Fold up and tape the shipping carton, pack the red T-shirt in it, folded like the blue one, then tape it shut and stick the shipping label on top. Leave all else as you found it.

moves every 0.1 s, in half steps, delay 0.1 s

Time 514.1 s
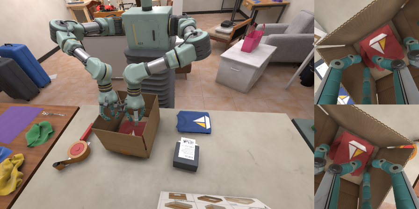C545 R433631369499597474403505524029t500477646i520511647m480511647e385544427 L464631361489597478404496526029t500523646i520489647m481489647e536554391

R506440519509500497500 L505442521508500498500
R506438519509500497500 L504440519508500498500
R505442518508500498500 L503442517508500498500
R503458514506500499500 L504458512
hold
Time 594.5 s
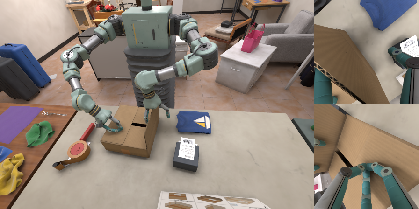C545 R436658367563576485425565517000t500494647i505503646m494502646e373585435 L489646378516599495596483477110t500563647i555470647m445468647e546568392

L494478508503498507500
L494478508503498507500
L492480509503500507500i500499500
L492480509503500507500
L490480510502500508500
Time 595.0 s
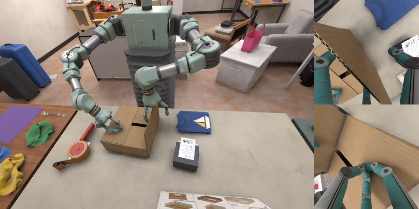C545 R436658367563576485425565517000t500494647i505503646m494502646e373585435 L487642380511599497597488478111t500563647i555469646m445468647e548567392

L491478513
L490476515501498506500
L490476515501498506500e498486499
L488476514503498507500
L487478515503498507500
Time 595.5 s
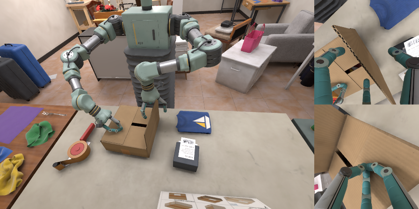C545 R436658367563576485426565517000t500494647i505502646m494502646e373585435 L485637382507600498597493479111t500563647i555469647m445468647e549565392

L486478517503498507500
L486480517501500506500
L484482516501500506500
L483486515501500506500
L478490514501498506500
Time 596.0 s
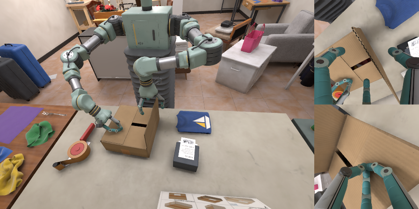C545 R436658367563576485425565517000t500494647i505503646m494502646e373585435 L481633386503600499598497479111t500563647i555469647m445468647e549564392

L474494514
L469498510501500503500
L466502508501500503500
L464506507
L463508509
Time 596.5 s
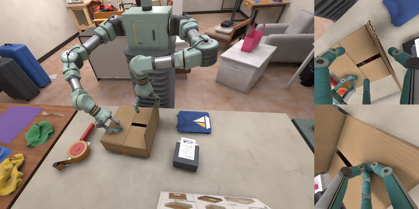C545 R436658367563576485425565517000t500494647i505503646m494502646e373585435 L474633388500600500598500480111t500563647i555469647m445468647e544565391

L463508509
L463508509
L464510510
L467514509
L470516509t500496501
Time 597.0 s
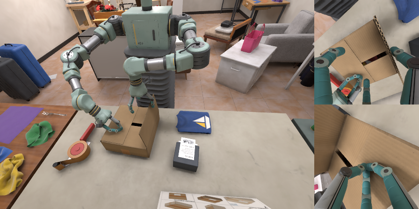C545 R436658367563576485425565517000t500494647i505503646m494502646e373585435 L467635389500600499598500480113t500567646i555469647m445468647e537567391

L473516508t500494501
L477516506t500493501
L479516505t500491501
L482516505t500491501
L486514503t500490501
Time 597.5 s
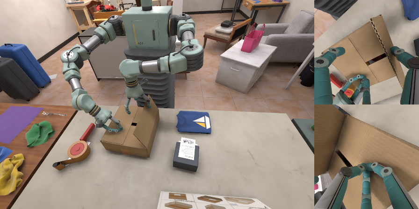C545 R436658367563576485425565517000t500494647i505503646m494502646e373585435 L462638390501600499598499480113t500566646i555469647m445468647e531569391

L489512502
L493510503t500492501
Lt500493501
hold
Lt500494501
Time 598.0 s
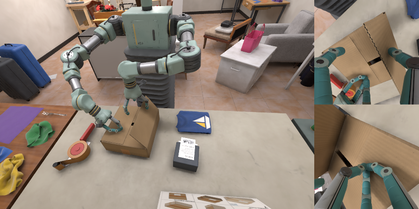C545 R436658367563576485425565517000t500494647i505503646m494502646e373585435 L460640391501600499598499480110t500562646i555469647m445468647e529570391

Lt500495501
hold
Lt500496501
hold
L500504500t500497501
L497506501
L494508501t500497500
L493512503t500497500
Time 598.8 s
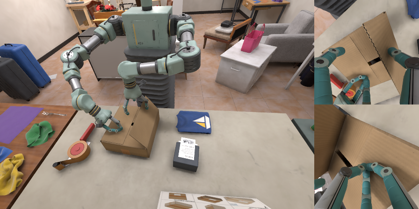C545 R436658367563576485425565517000t500494647i505503646m494502646e373585435 L459640391501600499598499480110t500563647i555469647m445468647e528571391

L491518503
L487524505
L484528506
L485530504
L488532504
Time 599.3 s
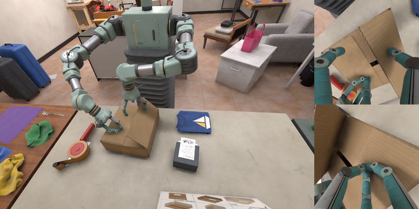C545 R436658367563576485425565517000t500494647i505502646m494502646e373585435 L457643391501600499598499480110t500563647i555469647m445468647e526573391

L489532502t500498500
L491532503
L493532503
L496532502
L499532502t500500501
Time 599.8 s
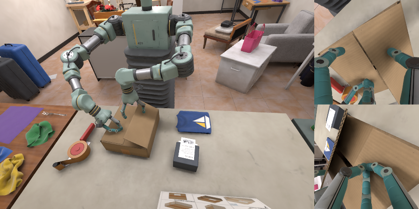C545 R436658367563576485426565517000t500494647i505502646m494502646e373585435 L454650392501600499598499480109t500561646i555469647m445468647e523578392

L502532501t500501501
L504530501t500502501
L507528500t500503500
L507524500
L507520500
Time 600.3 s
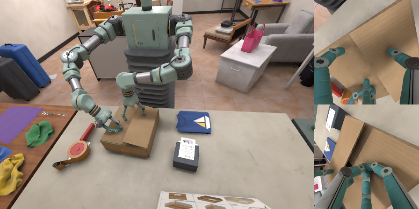C545 R436658367563576485426565517000t500494647i505502646m494502646e373585435 L454655392501600499598499480110t500562647i555469647m445468647e522581392

L507516500t500502500
hold
L506508499t500503500
hold
hold
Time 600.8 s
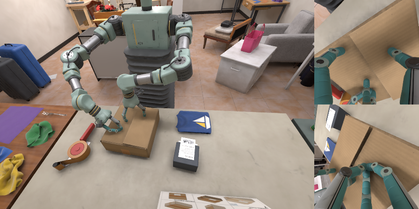C545 R436658367563576485426565517000t500494647i505502646m494502646e373585435 L454657392501600499598499480111t500563647i555469647m445468647e522582393

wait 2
R503512502 L506508499
L506510499
Lt500503500
L506508499
L506508499
L507510500
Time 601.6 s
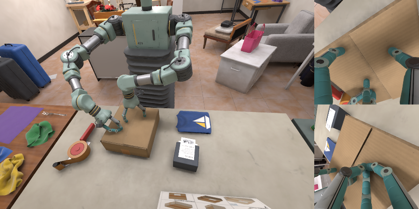C545 R436658367563576485426565517000t500494647i505502646m494502646e373585435 L454658392501600499598499480111t500564647i555469647m445468647e522583393

hold
L507510500
Lt500502499
L504512501t500501499
hold
hold
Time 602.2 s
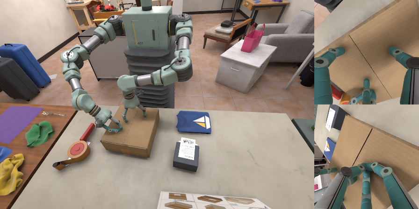C545 R436658367563576485426565517000t500494647i505502646m494502646e373585434 L454658392500600500598500480112t500565646i555469646m445468646e522584393

hold
R501502503 Lt500500501i499499501
R498502503
R489490505
R481474506 Lt500499501
R472454510 L506510502
R469438510
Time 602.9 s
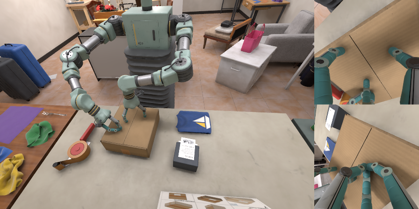C545 R435657368562577486425564517000t500495647i505503646m495503646e372584435 L454658392499600500598501480112t500564647i555469647m445468646e523584393

R462434510499496504500
R461436507498494506500 Lt500499500m500501501
R472454505498494506500
R486474503501496503500
hold
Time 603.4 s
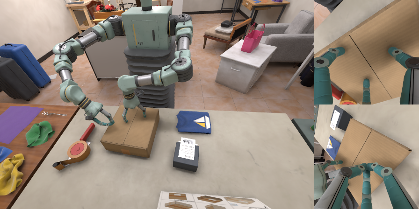C545 R427645369561578486423562514000t500495647i505503647m495503646e366576438 L454658392499600500598501480111t500564647i555468647m445468647e523583393

R502496501 Lt500499500
hold
hold
R483472503500494507500t500520487i474484478m525485479
R464446507498488513500t500485505i507503502m493504503 Lt500498500m500501500
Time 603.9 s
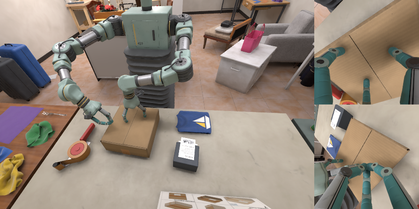C545 R426644369561579487423562514000t500495647i505503647m495503646e366575438 L454658392499600500598501480111t500564647i555468647m445468647e523583393

R447426507498482518500t500442506i551528506m455526508 Li498499500
R443422509496480519500t500430502i560535502m439536502
R443422509498480521500t500443495i553531498m445532497 L504510501
R443422509498480521500t500471492i530518492m468518492 Li498499501
R446424509498480521500
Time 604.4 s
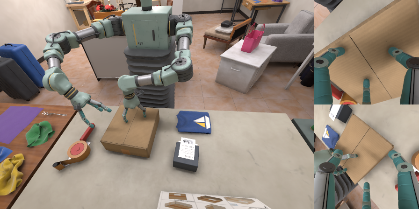C545 R413628371550586493414550501136t500422648i565537650m434538649e363561440 L454658392499600500598500480111t500564646i555468646m445468647e523583393

R447426510498480521500 Lm500502500
R447428510498480521500
R448430508498480521500m499501499 Lt500497500
R448436508498480521500
R449438507499480519500
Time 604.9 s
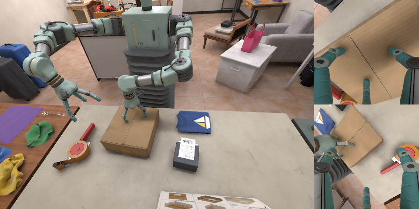C545 R402614373539592497408538488142t500418646i571541647m429541647e363551441 L454658392500600500598500480111t500564646i555468647m445468646e523583393

R449442507498480521500 Lt500497501m500502501
R452444506498480521500
R451450508498480521500
R454452507498480521500
R455456506498480521500
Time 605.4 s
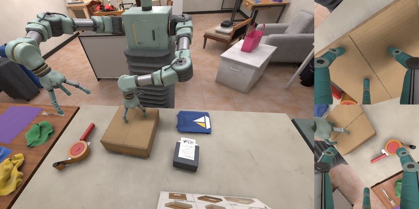C545 R389602374524597501407523472142t500418646i571541647m429541647e365539443 L454658392500600500598500480111t500564647i555468647m445468647e523583393

R455460506498480521500
R458466505498480521500
R459470506498480521500 Li498500500
R462476506499482519500
R465482505499484516500 Lm500503500
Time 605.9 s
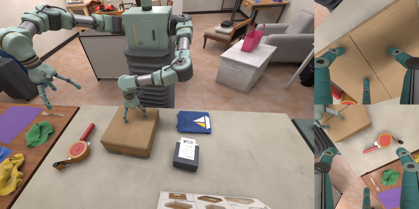C545 R379596375511599501409510459142t500418646i571541647m429541647e367534443 L454658392500600500598500480111t500564647i555468647m445468647e523583393

R472488505500486514500
R478490504498488513500
R483494503499490512500
R488496504499492509500
R492498502498494506500
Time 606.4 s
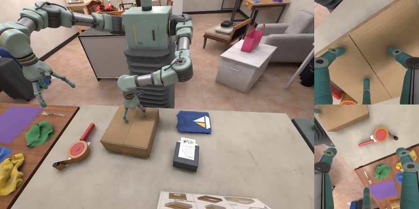C545 R373594375501600501413501451142t500418646i571541647m429541647e368531444 L454658392500600500598500480111t500564647i555468646m445468646e523583393

R496498502499496504500 Lt500496500
Li497500501
hold
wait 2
Lt500497501
R504496501 Li497500501
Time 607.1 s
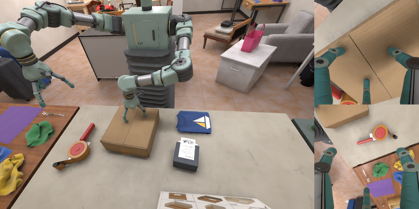C545 R372594375498600501414499449142t500418646i571541647m429541647e368531445 L454658392499600500598501480111t500563647i555468646m445468646e523583393

hold
Lm501502501
hold
Li497500501
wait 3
Lt500498500
B500499501
L507510500 B500497503
B499496503
L506510499499502497500 B499496503
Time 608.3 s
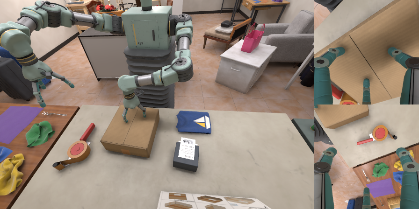C545 R372593375498600501414499448142t500418646i571541647m429541647e367531444 L454658392499600500598501480111t500563647i555468647m445468647e523583393

L506510499i496500501 B499496504
L507510500m500502500 B499495505
L508512498500502500500 B499494506
L508512498500502500500t500498500 B499494507
L508510498500502500500 B499493507
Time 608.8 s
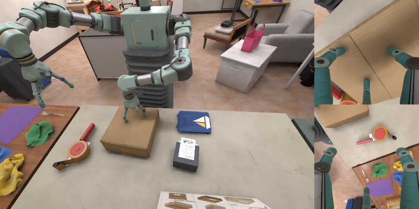C545 R372593374498600501415499447142t500418646i571541647m429541647e366531443 L454658392500600500598500480111t500563647i555468647m445469647e522583395

L509510497498502499500i496500500 B498492507
L509510497498502499500 B498491508
L509510497498504499500 B498491509
L509510497 B498490510
L511510495501504498500 B498490510
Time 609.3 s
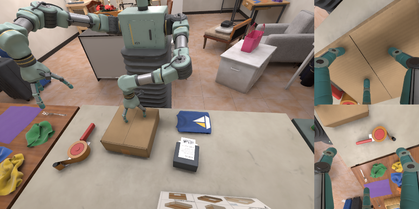C545 R372593373498600501417499445142t500418646i571541647m429541647e364531442 L454658392499600500598500480111t500563646i555468646m445469647e522583398

L511510495501504498500 B498489511
L511510495500504500500m501501501 B498488511
L512510493500504500500t500499501 B498488512
L512510493500504500500i497500501m502501501 B498488512
L512510493501504498500 B498487513
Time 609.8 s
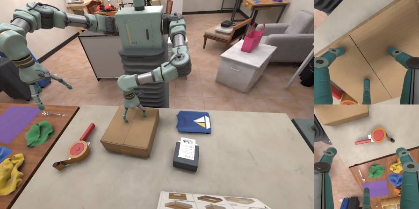C545 R371593370498600501419499441142t500418646i571541647m429541647e360531439 L454658392499600500598501480110t500563647i555468646m445469647e522582403

L512510493501506498500 B498486513
L512510493501506498500 B497486514
L512510493500506500500 B497485514
L513510495500506500500 B497485514
L513510495501506498500 B498485515
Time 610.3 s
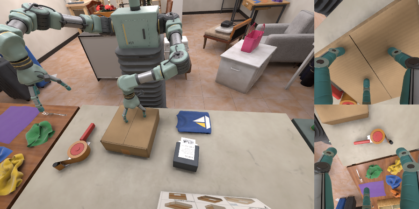C545 R371593368498600501423499437142t500418646i571541647m429541647e357531435 L454658392499600500598501480110t500563647i555468647m445468647e521582408

L513510495501506498500 B498484515
L514510493501506498500t500500499m501502500 B497484515
L513510492500508500500 B497484516
L513510492500508500500 B497484516
L514510493499508497500 B497483516
